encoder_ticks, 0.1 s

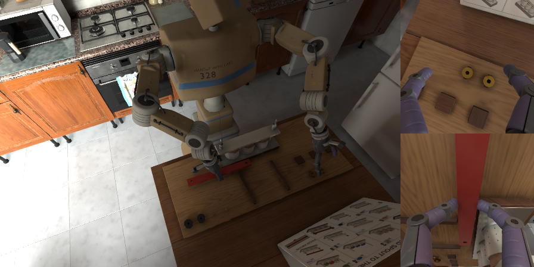R joints 100 23 -110 78 -62 19 -30, 470 -166 54, 1 26 -97, -100 3 0, 25, tips 0 -20 146, 0 21 146. L joints 105 10 -126 62 -59 -5 -101, 618 261 88, 49 22 -85, 40 -92 0, 109, tips 0 64 146, 0 -62 147. Torso joints 526. Base. Camera 860 -330 963, -55 14 -82, 35 94 -7
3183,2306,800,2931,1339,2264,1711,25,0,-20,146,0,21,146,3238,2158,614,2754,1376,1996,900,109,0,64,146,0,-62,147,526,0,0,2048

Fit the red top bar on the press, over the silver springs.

3233,2294,782,2921,1330,2313,1719,10,0,-3,139,0,-4,135,3240,2158,614,2755,1374,1998,900,109,0,64,146,0,-63,147,524,0,0,2048
